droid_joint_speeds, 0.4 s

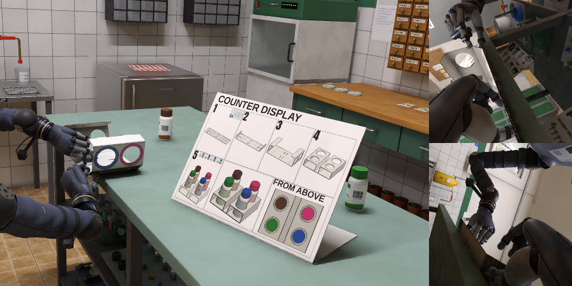R joints 29 46 -67 84 6 63 -24, 472 -84 15, 67 74 6, -66 55 51, 19, tips 15 22 124, 15 70 125, 6 43 74, -10 40 66, -21 39 59. L joints 19 41 -48 119 10 -31 -43, 526 82 11, 92 1 -40, -1 100 2, 20, tips 15 -23 125, 15 -71 125, 6 -43 74, -10 -40 66, -22 -39 59. Torso joints 680. Base. Camera 138 -1373 510, 47 83 -29, 88 -47 6

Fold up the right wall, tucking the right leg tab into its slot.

[-0.03, -0.33, 0.03, -0.32, 0.39, 0.56, 0.45, 0.80, 0.000, 0.000, 0.000, 0.000, 0.000, 0.000, 0.000, 0.000, 0.000, 0.000, 0.000, 0.000, 0.000, 0.000, 0.000, 0.00, 0.00, 0.00, 0.00, 0.00, 0.00, 0.00, 0.80, 0.000, 0.000, 0.000, 0.002, 0.000, 0.002, 0.000, 0.000, 0.000, 0.000, 0.000, 0.000, 0.000, 0.000, 0.000, -0.001, 0.000, 0.000, 0.000]
